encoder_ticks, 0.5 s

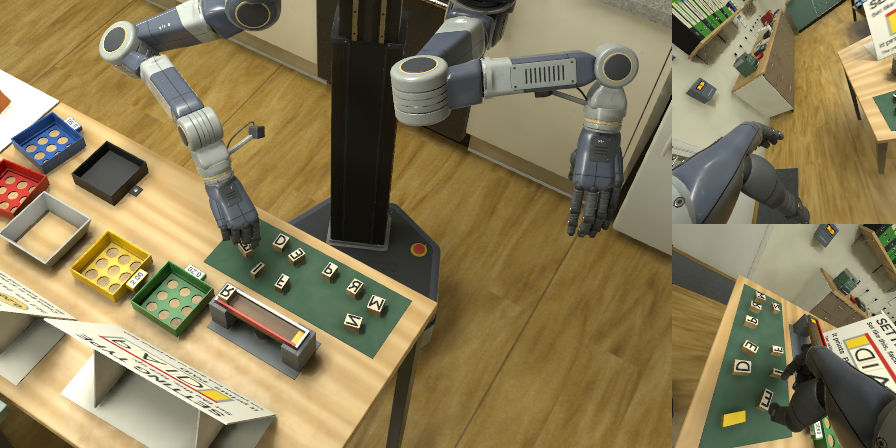R joints 80 60 -102 118 58 -57 -1, 407 -187 70, 1 0 -100, 77 64 0, 23, tips 16 21 124, 16 74 126, 6 44 74, -10 40 66, -21 39 59. L joints -14 105 75 107 -71 -102 -89, 422 398 300, 0 0 -100, -100 0 0, 96, tips 15 12 123, 21 -106 124, 4 -106 125, -13 -107 122, -28 -104 102. Torso joints 630. Base. Camera 1327 100 1408, -59 -7 -81, -13 99 1
2960,2732,892,3385,2711,1398,2042,23,16,21,124,16,74,126,6,44,74,-10,40,66,-21,39,59,1887,3241,2896,3262,1237,891,1036,96,15,12,123,21,-106,124,4,-106,125,-13,-107,122,-28,-104,102,630,0,0,2048

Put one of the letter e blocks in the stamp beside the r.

2980,2718,854,3362,2724,1430,1982,23,16,21,124,16,74,126,6,43,74,-10,40,66,-22,39,58,1887,3241,2896,3263,1237,891,1035,96,15,12,123,21,-106,124,4,-106,125,-13,-107,122,-28,-104,102,630,0,0,2048
